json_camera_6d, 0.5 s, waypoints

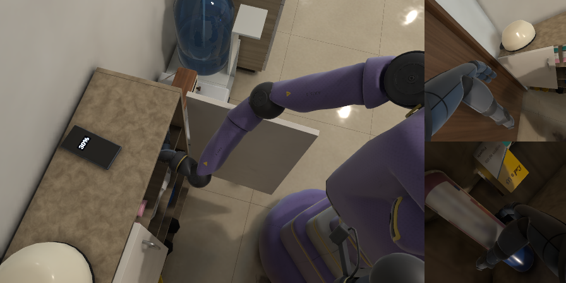R -187 -21 1026, -33 -87 37, -95 30 -13, 83, tips 17 -11 104, 26 90 106, 7 90 106. L 121 261 533, -2 38 92, 87 -45 20, 83, tips 17 11 104, 26 -92 107, 7 -92 107. Camera 1841, 2 -38 -93
{"right": {"position": [-0.187, -0.021, 1.026], "rotation": [-0.006, 0.396, 0.918, -0.945, 0.298, -0.134], "gripper": 0.083, "thumb": [0.017, -0.011, 0.104], "index": [0.026, 0.090, 0.106], "middle": [0.007, 0.090, 0.106]}, "left": {"position": [0.121, 0.261, 0.533], "rotation": [-0.490, -0.809, 0.324, 0.872, -0.447, 0.200], "gripper": 0.083, "thumb": [0.017, 0.011, 0.104], "index": [0.026, -0.092, 0.107], "middle": [0.007, -0.092, 0.107]}}

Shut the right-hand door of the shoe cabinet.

{"right": {"position": [-0.162, 0.025, 1.007], "rotation": [0.005, 0.399, 0.917, -0.942, 0.310, -0.130], "gripper": 0.083, "thumb": [0.017, -0.011, 0.104], "index": [0.026, 0.092, 0.106], "middle": [0.007, 0.092, 0.106]}, "left": {"position": [0.121, 0.261, 0.533], "rotation": [-0.490, -0.809, 0.324, 0.872, -0.447, 0.200], "gripper": 0.083, "thumb": [0.017, 0.011, 0.104], "index": [0.026, -0.092, 0.107], "middle": [0.007, -0.092, 0.107]}}
